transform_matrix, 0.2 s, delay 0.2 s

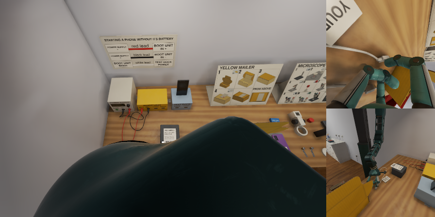R 5 -422 7, -1 -66 -75, -45 -67 59, 28, tips 0 29 105, 16 9 136, -16 9 137. Base. Head -42 62. Camera 78 -43 900, 35 -31 -88, -67 -74 0
matrix: 0.892 -0.452 -0.010 0.005 -0.347 -0.669 -0.658 -0.422 0.291 0.590 -0.753 0.007; gripper: 0.028; thumb: 0.000 0.029 0.105; index: 0.016 0.009 0.136; middle: -0.016 0.009 0.137
base: 0.000 0.000 0.000
head: -0.732 1.081

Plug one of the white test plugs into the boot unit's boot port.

matrix: 0.920 -0.391 0.009 0.008 -0.293 -0.704 -0.647 -0.425 0.260 0.593 -0.762 0.004; thumb: 0.000 0.028 0.103; index: 0.015 0.009 0.136; middle: -0.017 0.010 0.136
head: -0.729 1.081
